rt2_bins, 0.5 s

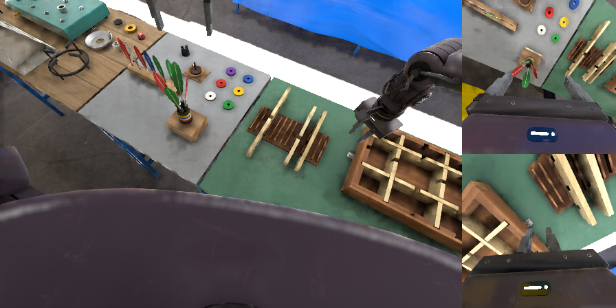R 511 -344 99, 0 0 -100, 82 58 0, 28. L 564 196 364, 0 0 -100, 0 -100 0, 110. Base. Camera 117 9 658, 42 7 -91, 17 -99 0

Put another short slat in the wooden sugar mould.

0 135 203 128 127 128 198 191 128 128 128 128 128 128 0 128 128 128
